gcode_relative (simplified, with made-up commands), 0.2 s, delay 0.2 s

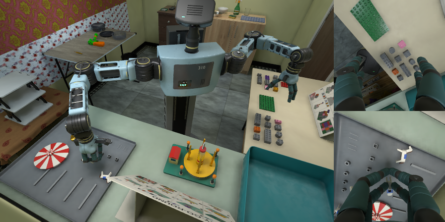R 367 -494 886, 0 0 -100, 99 -17 0, 0, tips 19 -5 130, 19 6 130, -19 11 131, -19 -9 131. L 169 504 978, 0 -1 -100, 92 39 0, 112, tips 19 66 131, 19 -66 131, -19 -66 131, -19 66 131. Base. Camera 838 -254 1575, -72 12 -69, 16 99 1

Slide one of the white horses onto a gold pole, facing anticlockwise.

T1 G91 G1 X11.0 Y42.2 Z19.2 A-0.1 B0.0 C-1.2 S0.0
T2 G91 G1 X0.0 Y0.4 Z-0.2
